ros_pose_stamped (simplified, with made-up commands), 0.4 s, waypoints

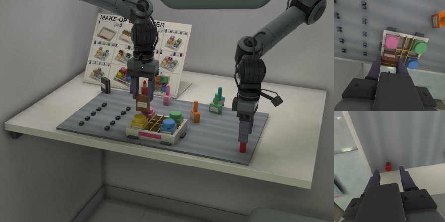R 59 -155 69, 0 0 -100, 89 -46 0, 56. L 244 146 132, 0 0 -100, -46 -89 0, 43. Base. Camera -1319 312 767, 90 -14 -40, -14 -99 3
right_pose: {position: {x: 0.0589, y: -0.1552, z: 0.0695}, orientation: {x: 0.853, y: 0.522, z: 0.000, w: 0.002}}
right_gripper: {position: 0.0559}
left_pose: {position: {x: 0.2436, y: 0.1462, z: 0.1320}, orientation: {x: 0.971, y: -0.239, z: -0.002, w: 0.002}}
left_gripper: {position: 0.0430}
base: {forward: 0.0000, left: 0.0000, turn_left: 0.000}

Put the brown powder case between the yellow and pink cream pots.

right_pose: {position: {x: 0.0586, y: -0.1548, z: 0.0691}, orientation: {x: 0.851, y: 0.525, z: 0.000, w: 0.002}}
left_pose: {position: {x: 0.2428, y: 0.1463, z: 0.1220}, orientation: {x: 0.971, y: -0.239, z: -0.002, w: 0.003}}
left_gripper: {position: 0.0331}
base: {forward: 0.0001, left: 0.0001, turn_left: 0.000}
